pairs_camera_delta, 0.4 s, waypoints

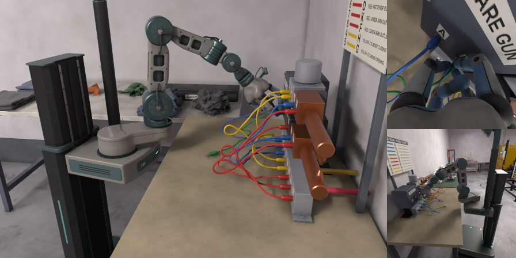R 320 -69 1299, 69 69 21, -9 38 -92, 6, tips 0 -12 158, 21 0 155, 0 13 157, 23 0 98. Base. Camera 601, -2 -93 -38

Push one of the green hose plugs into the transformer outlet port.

position x=+6 y=+1 z=-1 rotation rx=+0.1 ry=+0.2 rz=-0.7 grip=-6 thumb thumb_x=+0 thumb_y=+15 thumb_z=-5 index index_x=-1 index_y=+0 index_z=+0 middle middle_x=+0 middle_y=-11 middle_z=-5 ring ring_x=+0 ring_y=+0 ring_z=+1
